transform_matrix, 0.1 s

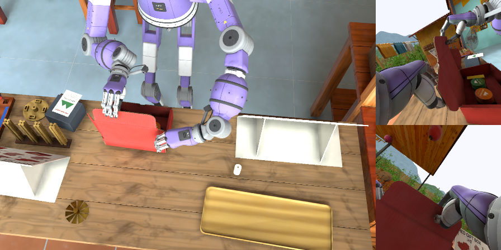R 589 -50 1061, 80 0 -61, 61 0 80, 2, tips 15 39 121, 20 57 123, 4 54 125, -13 58 121. L 618 124 951, -5 -46 -89, -39 83 -41, 43, tips 15 -17 124, 21 -76 125, 4 -76 125, -13 -77 122. Base. Camera 1187 304 2142, -48 -8 -88, -14 99 -2
right matrix: 0.004 0.605 0.796 0.589 1.000 -0.004 -0.001 -0.050 0.002 0.796 -0.605 1.061; gripper: 0.002; thumb: 0.015 0.039 0.121; index: 0.020 0.057 0.123; middle: 0.004 0.054 0.125; ring: -0.013 0.058 0.121
left matrix: -0.919 -0.390 -0.055 0.618 -0.324 0.827 -0.460 0.124 0.225 -0.405 -0.886 0.951; gripper: 0.043; thumb: 0.015 -0.017 0.124; index: 0.021 -0.076 0.125; middle: 0.004 -0.076 0.125; ring: -0.013 -0.077 0.122
base: 0.000 0.000 0.000

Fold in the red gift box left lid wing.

right matrix: 0.003 0.511 0.859 0.573 1.000 -0.004 -0.001 -0.050 0.003 0.859 -0.511 1.047; gripper: 0.000; thumb: 0.019 0.062 0.111; index: 0.020 0.044 0.118; middle: 0.005 0.042 0.119; ring: -0.012 0.052 0.119
left matrix: -0.865 -0.498 -0.059 0.606 -0.413 0.773 -0.482 0.127 0.286 -0.392 -0.874 0.952; index: 0.021 -0.075 0.125
